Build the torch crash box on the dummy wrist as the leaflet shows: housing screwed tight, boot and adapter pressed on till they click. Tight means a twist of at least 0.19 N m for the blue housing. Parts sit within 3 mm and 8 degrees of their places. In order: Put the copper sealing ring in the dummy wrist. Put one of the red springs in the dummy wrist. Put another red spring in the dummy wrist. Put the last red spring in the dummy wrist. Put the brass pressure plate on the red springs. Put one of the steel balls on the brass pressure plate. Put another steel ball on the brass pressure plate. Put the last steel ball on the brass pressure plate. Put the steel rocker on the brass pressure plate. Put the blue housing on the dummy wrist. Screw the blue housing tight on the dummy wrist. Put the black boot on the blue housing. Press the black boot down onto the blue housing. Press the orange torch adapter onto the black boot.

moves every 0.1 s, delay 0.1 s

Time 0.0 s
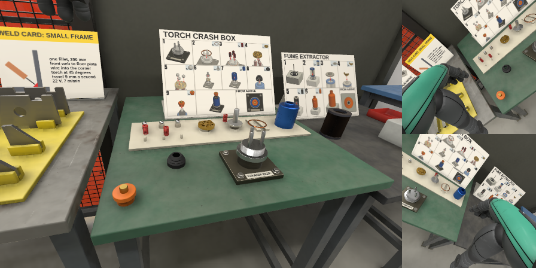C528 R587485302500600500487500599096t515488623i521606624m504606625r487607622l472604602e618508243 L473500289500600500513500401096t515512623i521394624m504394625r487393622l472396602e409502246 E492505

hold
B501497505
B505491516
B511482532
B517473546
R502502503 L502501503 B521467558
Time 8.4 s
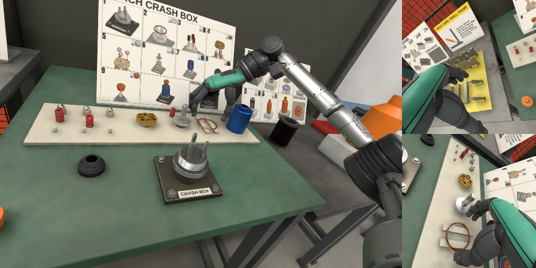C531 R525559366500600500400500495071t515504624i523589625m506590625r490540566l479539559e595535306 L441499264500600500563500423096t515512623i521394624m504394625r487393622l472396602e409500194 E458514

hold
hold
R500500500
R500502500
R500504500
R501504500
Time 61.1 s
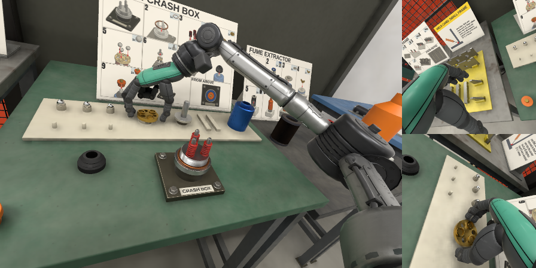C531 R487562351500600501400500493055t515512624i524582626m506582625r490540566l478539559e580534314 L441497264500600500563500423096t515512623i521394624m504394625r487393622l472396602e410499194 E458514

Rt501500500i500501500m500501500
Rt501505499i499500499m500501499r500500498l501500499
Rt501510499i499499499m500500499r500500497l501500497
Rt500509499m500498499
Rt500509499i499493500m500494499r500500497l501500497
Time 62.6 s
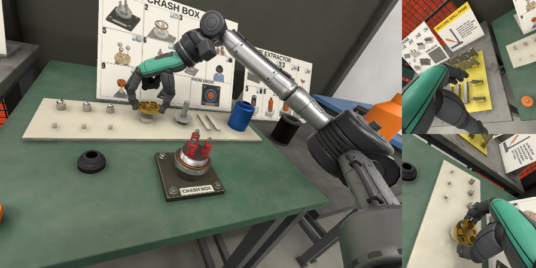C531 R487555351500600501400500493045t515517624i524577625m506577625r490541557l479541552e579533314 L441497263500600500563500423096t515512623i521394624m504394625r487393622l472396602e410499194 E458514

R504471495
R508476490500501500500r500501499
R512480485500502500500
R516484480499503500500
R519485477499503500500e522496490
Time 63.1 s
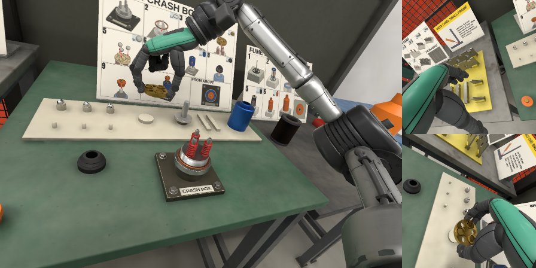C531 R491543347500600501400500495045t515517624i524577625m506577625r490542556l478542551e579529314 L441497263500600500563500423096t515512623i521394624m504394625r487393622l472396602e410499194 E458514

R520484475500503500500
R520484474500503500500
R518489474499503500500
R516491475499503500500
R517494475499503500500
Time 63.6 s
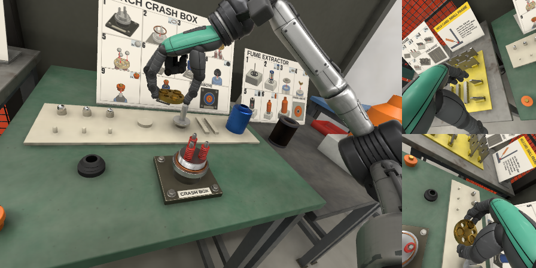C531 R499538336500600500400500500045t515517624i524577625m506577625r490542556l478542551e590531309 L441499264500600500563500423096t515512623i521394624m504394625r487393622l472396602e409500194 E458514

R520496474500503499500
R521497473500503499500
R521497473499503500500
R521498474499503500500
R519501477
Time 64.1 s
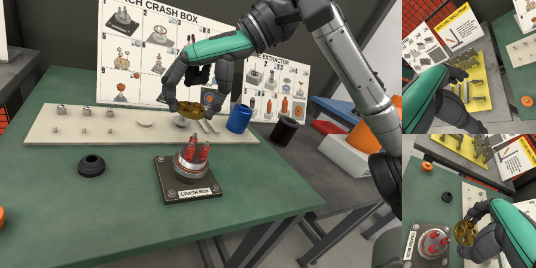C531 R509537322500600500400500506045t515517624i524577625m506577625r490542556l478542551e601533302 L441499264500600500563500423096t515512623i521394624m504394625r487393622l472396602e410500194 E458514

R513507484500501500500
R507512491499501500500
R503514496
R500511499
hold
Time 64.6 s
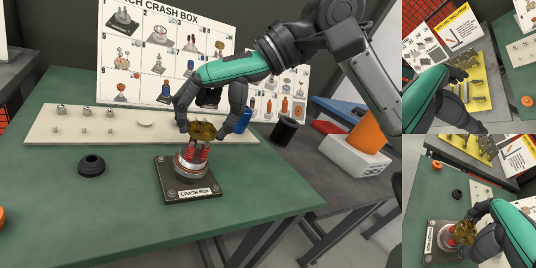C531 R515541314500600500400500509045t515517624i524577625m506577625r490542556l478542551e609535295 L441499264500600500563500423096t515512623i521394624m504394625r487393622l472396602e409500194 E458514

hold
R500499500
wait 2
R501500500500501500500
R501501499500502500500e500504500
R501502499500502500500
R500503499
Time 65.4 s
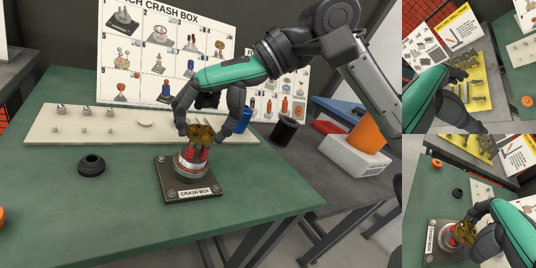C531 R515543314500600499400500509045t515517624i524577625m506577625r490542556l478542551e609536294 L441499264500600500563500423096t515512623i521394624m504394625r487393622l472396602e410500194 E458514

R500503500501501500500
R501505499
R500505499
R500504500t502510499
R500504500
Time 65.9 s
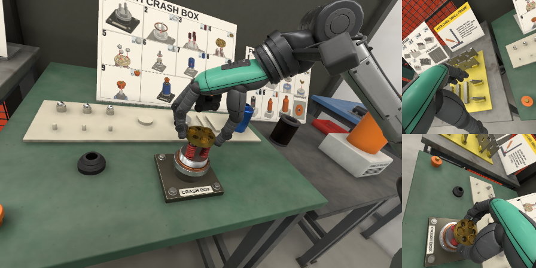C531 R515544313500600500401500512045t515517624i524578625m506577625r490542556l478542551e611535293 L441498264500600500563500423096t515512623i521394624m504394625r487393622l472396602e410499194 E458514

R500503500
R500502500
R500501500
hold
hold
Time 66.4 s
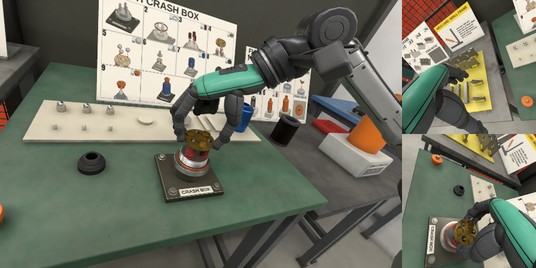C531 R515546314500600500401500512045t516517624i524578625m506577625r490542556l478542551e611536292 L441498264500600500563500423096t515512623i521394624m504394625r487393622l472396602e410499194 E458514

Rt500506500i499496500m500497500
Rt500501500i500499500m500499500
Rt500499500i500501500m500501500
Rt500499500i500502500m500502500
Rt500498500i500502500m500502500
Rt500497500i500503500m500503500
R500500499t500493500i500506500m500507500r500499502l500499502
Rm500506500r500499504l501497503
Rr500497505l501498505
Rr500499506l500499503
R500498500l500500502
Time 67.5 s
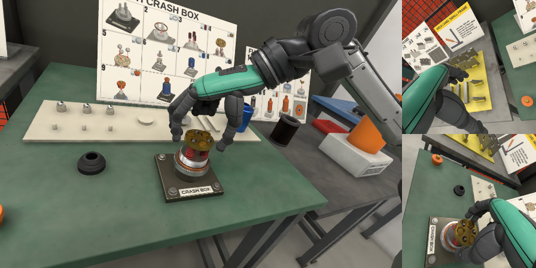C531 R515546313500600500401500512061t515509625i524585626m506585625r490541559l479540553e611536292 L441498264500600500563500423096t515512623i521394624m504394625r487393622l472396602e410499194 E458514

R500494500r500501503l500500502
R500489500r500500502
R500483500r500500502l500500502
R500481499l500500502
R500485499
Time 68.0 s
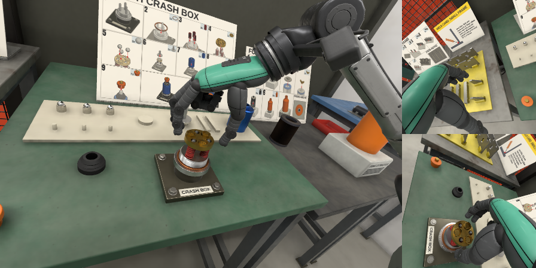C531 R515542314500600500401500512062t515508625i524585626m506585625r490540565l479539558e610535294 L441498264500600500563500423096t515512623i521394624m504394625r487393622l472396602e410499194 E458514

R500490499
hold
hold
hold
R495500504t500504500i499496500m500496500
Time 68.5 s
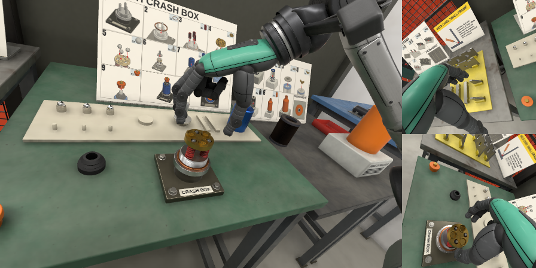C531 R515537313500600500401500512062t515508625i524585626m506585625r490540566l478539559e608534296 L441498264500600500563500423096t515512623i521394624m504394625r487393622l472396602e410499194 E458514

R489501508t500510500i499490500m500490500
R482502514t500511500i500489500m500488500
R477502519t500511500i500488500m500488500e482492515
R473501521500499500500t500510500i500494500m500493500
R472501520t499508500i500494500m500495500
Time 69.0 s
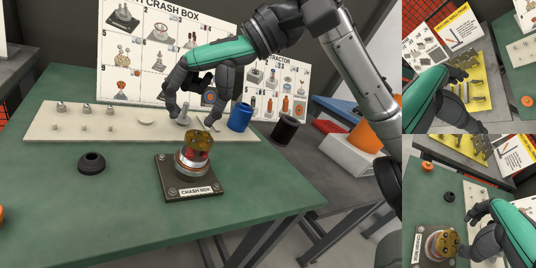C531 R508539319500600500401500511040t516519625i524574626m506573625r490540566l478539559e602533301 L441498264500600500563500423096t515512623i521394624m504394625r487393622l472396602e410500194 E458514

R470503520t499503500i500496500m500496500e475494517 Le500501500
R469502521m500498500
R469501521t501506498i500495499m500496499r500500499l501500499
R469501520t500502500i500499500m500499500r499500500l500500501
R469501520l500500501
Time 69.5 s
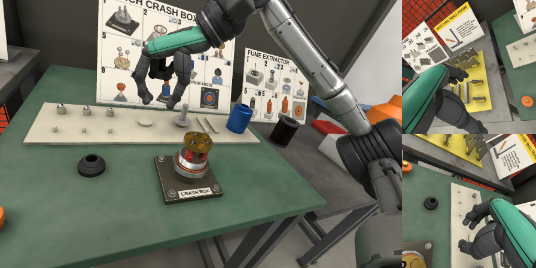C531 R492540330501600499401501510026t515526624i524567625m506567625r490540566l479539559e588530310 L441499264500600500563500423096t515512623i521394624m504394625r487393622l472396602e410500193 E458514

R469502520r500500501e472494510
R470502521t500499500m500501500
R470501521501499501500
R471504520
R474508520
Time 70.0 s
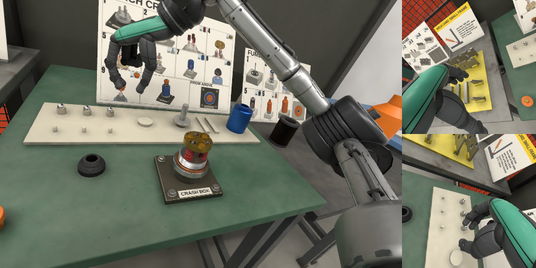C531 R476541342500600499400501510025t515527624i524566626m506567625r490540566l478539560e571528316 L441499264500600500563500423096t515512623i521394624m504394625r487393622l472396602e410500193 E458514

R478516518
R482523515e487504502
R490527509
R497526504
R500522501
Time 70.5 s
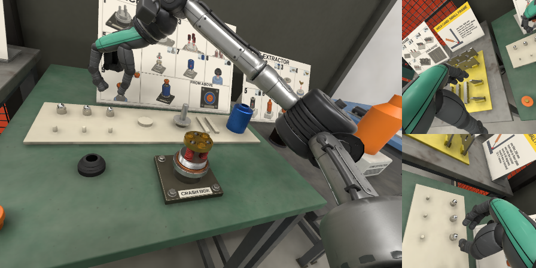C531 R465551350500600499400500509025t515527624i524566626m506567625r490540566l478539560e561529318 L441499264500600500563500423096t515512623i521394624m504394625r487393622l472396602e410499193 E458514

R500515500
R500508499
hold
hold
hold
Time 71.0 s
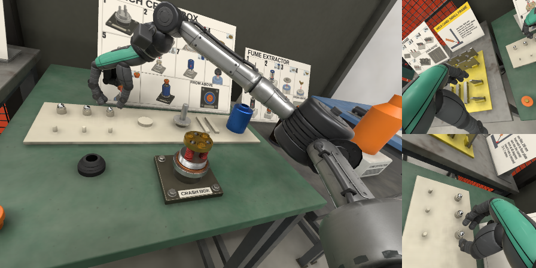C531 R465558350500600500400500509025t515527624i524566626m506567625r490540566l478539560e563532318 L441499264500600500563500423096t515512623i521394624m504394625r487393622l472396602e410500193 E458514

R500500500
R500502500
R500504500
R500505500
R500505500
R500504499
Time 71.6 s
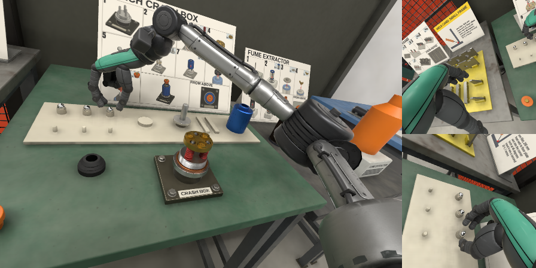C531 R465559350500600500400500509025t515527624i524566626m506567625r490540566l478539560e563533318 L441499264500600500563500423096t515512623i521394624m504394625r487393622l472396602e410499193 E458514

R500504499
R499504500
R499504501
hold
hold
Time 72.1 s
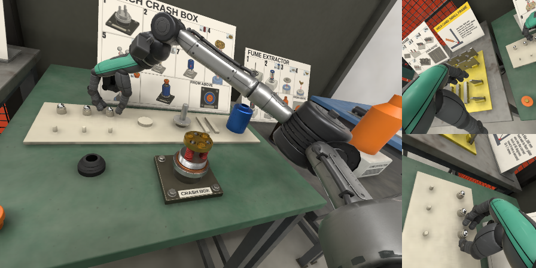C531 R464562350500600500400500509025t515527624i524566626m506567625r490540566l478539560e563534318 L441499264500600500563500423096t515512623i521394624m504394625r487393622l472396602e410499193 E458514

hold
Rt500504500i500495500m500496500
Rt500505500i500494500m500495500
Rt500505500i500494500
Rt500504500i500494500m500495500
Rt500504500i500494500m500495500
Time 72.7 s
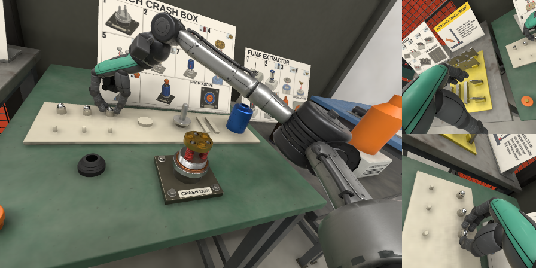C531 R464562350500600500400500509016t515531624i524561626m506563625r490540566l478539560e563534318 L441499264500600500563500423096t515512623i521394624m504394625r487393622l472396602e410499193 E458514

Rt500504500i500493499m500495500
Rt500500499i500498499m500495500
Rt500499500m500495500
Rm500495500
Rt501501500m500499500
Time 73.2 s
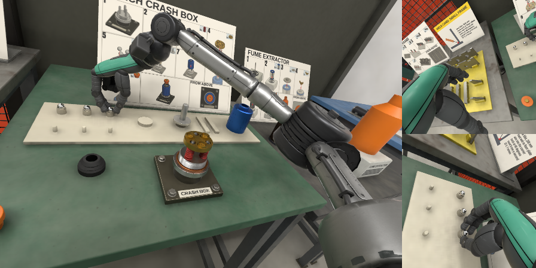C531 R464562350500600500400500509009t515532624i524557625m506555625r490540566l478539560e563534318 L441499264500600500563500423096t515512623i521394624m504394625r487393622l472396602e410499193 E458514

Rt501507498i499497499m500499498r500500499l500500499
Rt501508498r500500497l501500497
Rt500505499m500498499
Rr500500497l501500497
R500498499r500500497
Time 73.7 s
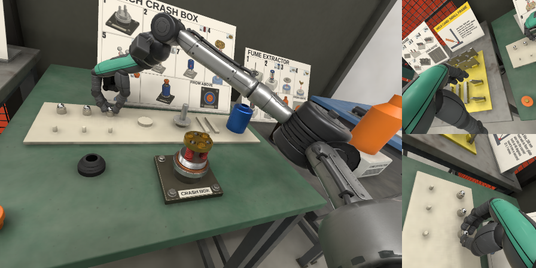C531 R464562350500600500400500509007t515534624i524557625m506555625r490540564l479539557e563534318 L441499264500600500563500423096t515512623i521394624m504394625r487393622l472396602e410499193 E458514

R501497499l500501498
R501495499r500501498
R501494499
R501494498
R500496499
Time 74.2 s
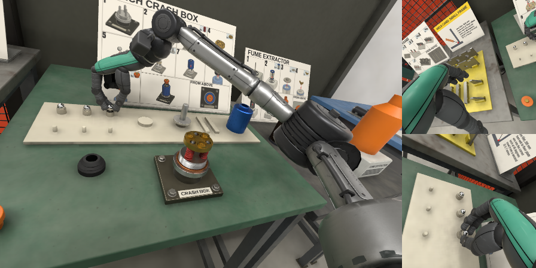C531 R464560350500600500400500510007t515533624i524556625m506554625r490541561l479540555e563534318 L441499264500600500563500423096t515512623i521394624m504394625r487393622l472396602e410499193 E458514

R500498500
hold
hold
R500493499
R500486499
R502479498
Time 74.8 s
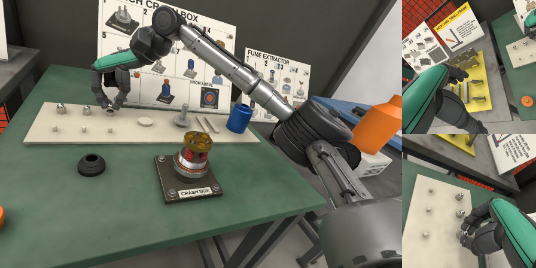C531 R464559350500600500400500510007t515533624i524556625m506554625r490541561l479540555e563533318 L441499264500600500563500423096t515512623i521394624m504394625r487393622l472396602e410499193 E458514

R504476497e500489499
R509475493
R515478489
R522482485
R526486481
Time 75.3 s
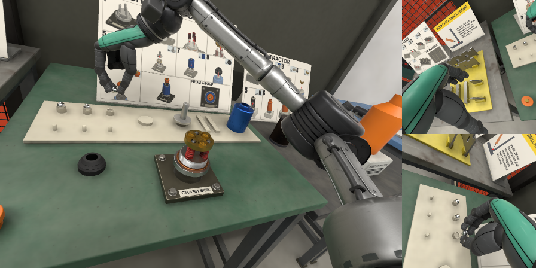C531 R468547347500600500400500510007t515533624i524556625m506554625r490541561l479540555e565528317 L441498264500600500563500423096t515512623i521394624m504394625r487393622l472396602e410499193 E458514

R528488480
R529489480t500505498
R529488480
R529486480t500506498r500500499l500500499e525497491
R528486480
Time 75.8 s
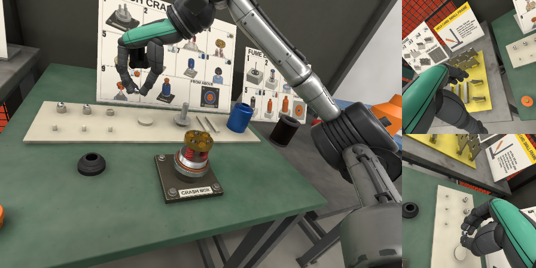C531 R483540337499600500400499510007t514534624i524556625m506554625r490541561l479540555e579529314 L441498264500600500563500423096t515512623i521394624m504394625r487393622l472396602e410499193 E458514

R527488482
R529491483
R531494483
R533496483
R532497482
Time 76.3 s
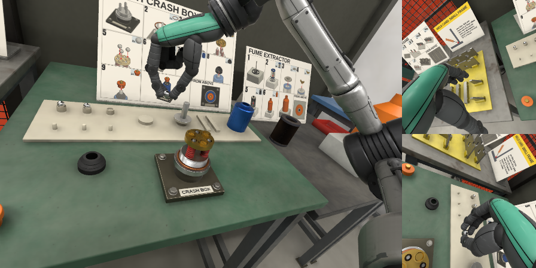C531 R499534327500600500400499510007t514534624i524556625m506554625r490541560l479540554e592529308 L441498264500600500563500423096t515512623i521394624m504394625r487393622l472396602e410499193 E458514

R532497482
R530498483
R525502486
R519507489
R511512494
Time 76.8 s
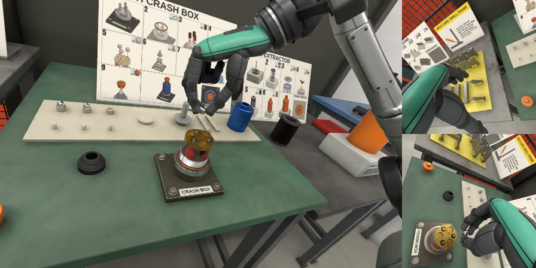C531 R513534319499600500400499510007t514534624i524556625m506554625r490541560l479540554e605533298 L441498264500600500563500423096t515512623i521394624m504394625r487393622l472396602e410499193 E458514

R504513498t501504500
R501509499
R500503500t501504499l500500501
hold
hold
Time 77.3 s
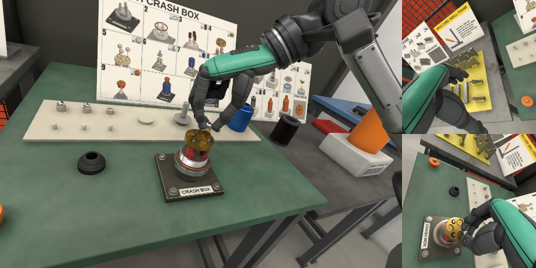C531 R517539317500600500400500510007t514534625i524556625m506554625r490541560l479540554e609535294 L441498264500600500563500423096t515512623i521394624m504394625r487393622l472396602e410499193 E458514

hold
R500500499
R500501499
R500502499
R500503499
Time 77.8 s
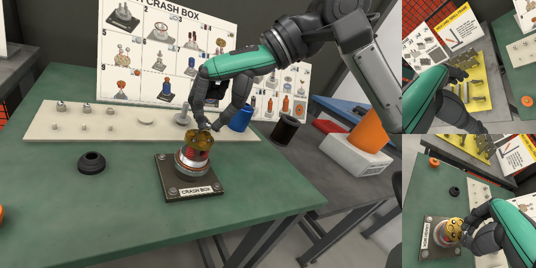C531 R517539316500600500400500510007t515534624i524556625m506554625r490541560l478540555e609535294 L441498264500600500563500423096t515512623i521394624m504394625r487393622l472396602e410499193 E458514

R500504500
R500504500
R500503500
R500502500
R501502500
